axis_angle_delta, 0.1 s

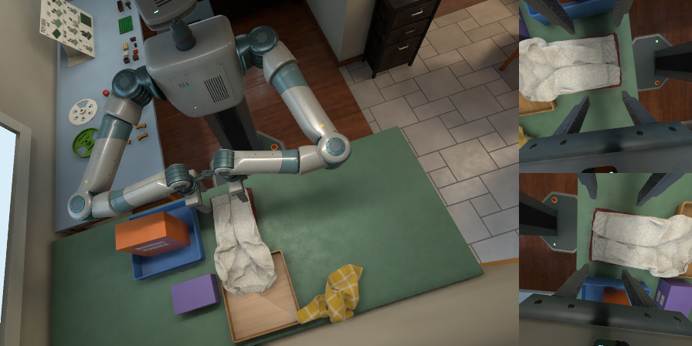R 434 -142 190, 0 0 -100, 100 -1 0, 78. L 434 15 193, 1 0 -100, -100 1 -1, 78. Base. Camera 849 158 1244, -40 -5 -91, 23 96 -16

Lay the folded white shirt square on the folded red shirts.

right position: 2.6 -0.4 0.8; rotation: 0.50 0.87 0.01 0.1; gripper: 8.4
left position: 2.4 0.3 0.8; rotation: 0.07 0.12 0.99 0.5; gripper: 8.5
base: 0.0 0.0 0.0
